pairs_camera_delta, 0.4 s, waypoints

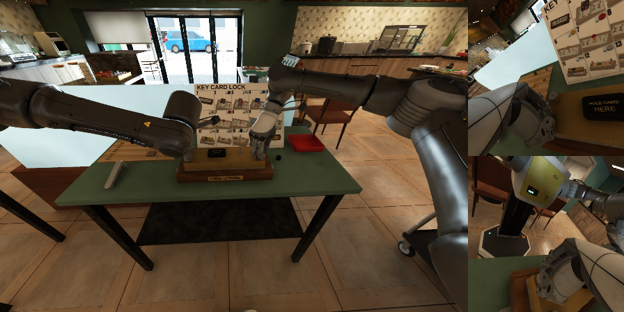R 102 -9 573, 0 79 61, -64 47 -61, 21, tips 15 31 134, 26 68 135, 7 69 136, -12 47 60. L -169 0 562, -1 79 62, 59 50 -63, 20, tips 15 -31 134, 26 -67 136, 6 -67 135, -11 -47 60. Base. Camera 444, 0 -79 -62

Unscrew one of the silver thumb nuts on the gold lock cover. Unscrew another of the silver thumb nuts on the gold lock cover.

R: position x=+0 y=-1 z=-1 rotation rx=+0.2 ry=+24.2 rz=+18.8 grip=+13 thumb thumb_x=-1 thumb_y=-5 thumb_z=+0 index index_x=+0 index_y=+8 index_z=+0 middle middle_x=+0 middle_y=+7 middle_z=-1 ring ring_x=+1 ring_y=-3 ring_z=+7 | L: position x=+0 y=-2 z=-2 rotation rx=-0.2 ry=+24.0 rz=+18.7 grip=+15 thumb thumb_x=-1 thumb_y=+7 thumb_z=+0 index index_x=+0 index_y=-8 index_z=+0 middle middle_x=+0 middle_y=-8 middle_z=+0 ring ring_x=+0 ring_y=+3 ring_z=+7 | base forward=+0 left=+0 turn_left=+0.0
